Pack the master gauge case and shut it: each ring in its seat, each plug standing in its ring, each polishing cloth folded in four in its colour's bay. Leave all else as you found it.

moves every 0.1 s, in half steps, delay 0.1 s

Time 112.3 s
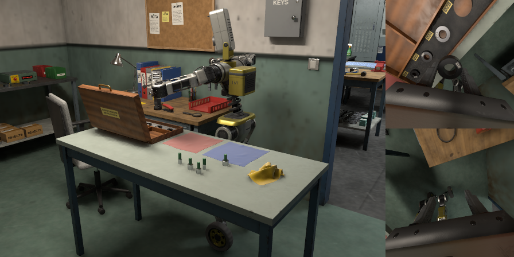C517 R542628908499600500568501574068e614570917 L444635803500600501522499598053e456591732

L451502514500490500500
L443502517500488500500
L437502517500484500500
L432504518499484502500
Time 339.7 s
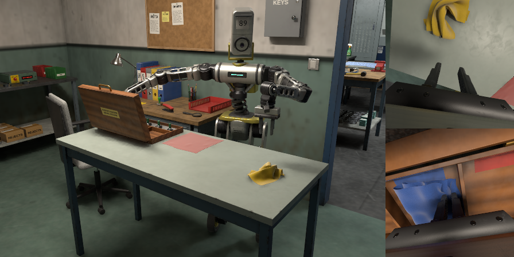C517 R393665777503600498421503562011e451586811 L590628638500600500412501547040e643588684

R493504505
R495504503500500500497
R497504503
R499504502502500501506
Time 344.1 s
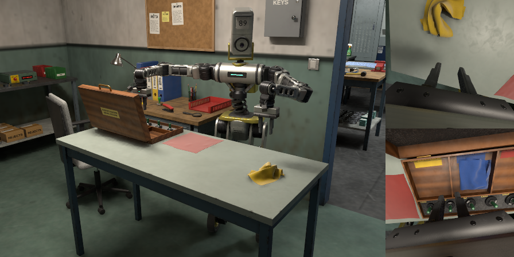C517 R429626756499600500413499549025e454575823 L589628641500600500418501557040e645589684

R589484452498472499500 L500498516500518500500
R587486454498474499500 L500498516500518500500
R586486453501472498500 L500498518500518500500
R586484450501470498500e486506446 L500500518500518500500
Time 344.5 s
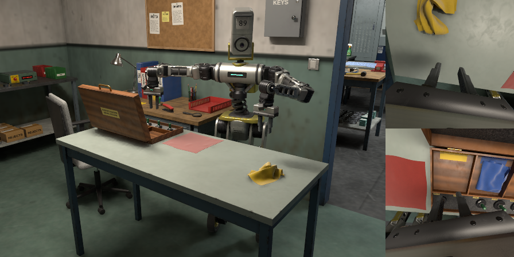C517 R449622746500600500404500529030e451577816 L589627645500600500426500568040e647589685

R584486451500470500500e489502443 L498500517501518498500
R583490453500468500505 L497498519501520498500
R578492449498466499500 L496496517500520500500
R575490446498466499504 L497498516500518500500
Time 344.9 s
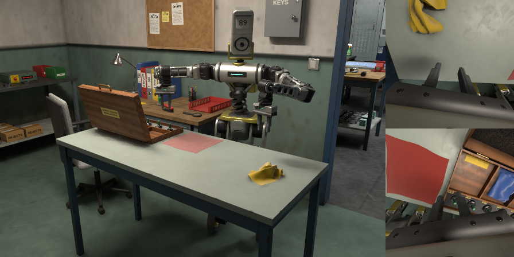C517 R467619735499600500400499505035e450579801 L589627649501600500437500578040e648589686

R570494449500466500500 L498498517502518501500
R564502450500466500503 L498498517502518501500
R560508449501466498500e510504427 L497496516500518500500
R557508446501466498500 L497496516500518500500e506490500
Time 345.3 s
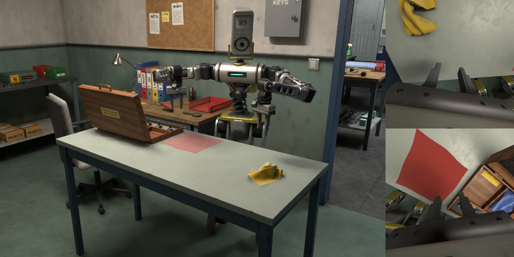C517 R483619724499600500402499479040e451581784 L588626653500600500449500586040e650589686

R556506448500464500500 L498498517500520500500e508488499
R557506449498464499505 L498498517500520500500
R557506449498466499500 L496498517500518500500
R557504449499466502500 L496498517500518500500
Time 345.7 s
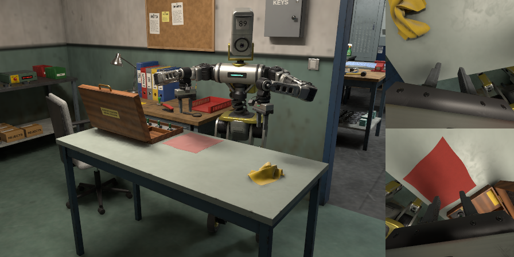C517 R495620712500600500411500454045e456582768 L588626656500600500462500593040e651588686

R559506450499466502500 L498500517502518501500
R559508450500466500500 L498500517502518501500
R559510450498466499500e540496442 L498498517500518500500
R559508453498466499504 L498498514500518500500
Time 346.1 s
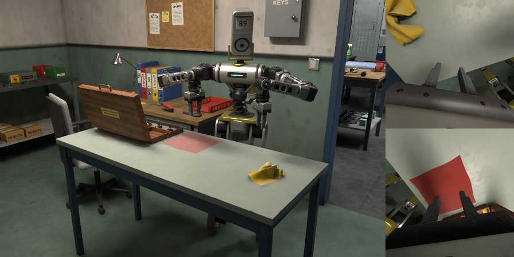C517 R508622701500600500427500432045e465582754 L587626660500600500475500597040e652588687

R557506459500468500500 L498498514500516500500
R550502464500472500497 L498498511500514500500e503490500
R539500470498480499500 L498498509500512500500e506484500
R527500478498486499500 L499498507500508500500e503488500
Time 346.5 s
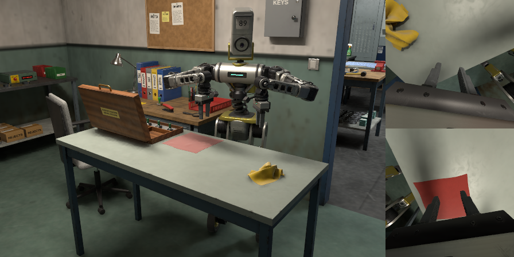C517 R520623692500600500444500417047e474582744 L587625663500600500487500599040e653586687

R513500488499492502500 Le498494499
L499500502500502500500
hold
hold
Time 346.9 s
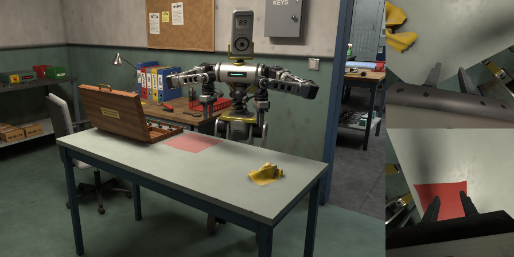C517 R522623690499600500448499415047e475581743 L587625664500600500490500600040e653585687

hold
hold
B500500502
B500500507
B500500515
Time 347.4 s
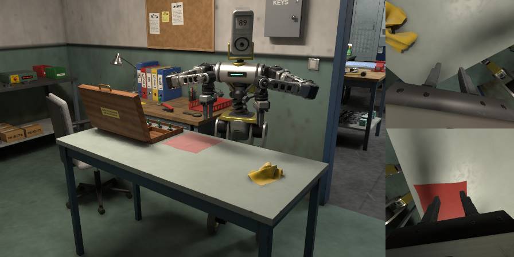C517 R523623690499600500449499414047e476581742 L587625664500600500489500599040e654585687

B500500524
L503500500 B500500532
B500500539
R503500500 B500500546
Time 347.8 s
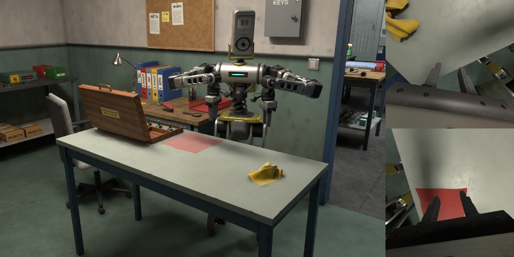C517 R533623685499600500457499410047e480581732 L599625665500600500480500598040e663585695

B500500553
B500500559
L503500500 B500500565
B500500569
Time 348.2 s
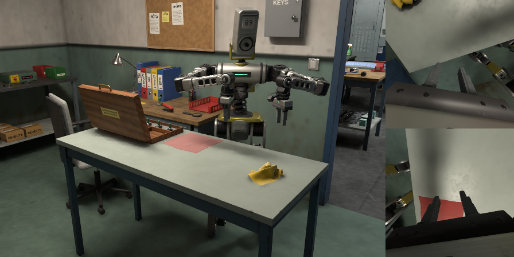C517 R552623678499600500474499404047e492581715 L621625670500600500463500593040e679585711

B500500573
B500500576
B500500579
B500500581
